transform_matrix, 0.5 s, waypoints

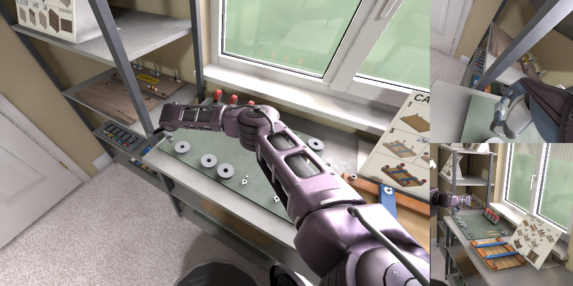R 636 38 39, 0 0 -100, 96 27 0, 10, tips 15 23 91, 15 53 92, 6 37 55, -8 34 50, -18 33 45. Base. Head -15 49. Camera 127 -20 552, 63 -17 -75, -26 -97 0
matrix: -0.270 0.963 0.000 0.636 0.963 0.270 -0.002 0.038 -0.002 -0.001 -1.000 0.039; gripper: 0.010; thumb: 0.015 0.023 0.091; index: 0.015 0.053 0.092; middle: 0.006 0.037 0.055; ring: -0.008 0.034 0.050; little: -0.018 0.033 0.045
base: 0.000 0.000 0.000
head: -0.261 0.854

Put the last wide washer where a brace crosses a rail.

matrix: -0.490 0.872 -0.001 0.567 0.872 0.490 0.000 -0.070 0.001 0.000 -1.000 0.066; gripper: 0.000; thumb: 0.014 0.027 0.089; index: 0.016 0.047 0.090; ring: -0.009 0.036 0.048; little: -0.018 0.035 0.044
head: -0.259 0.854
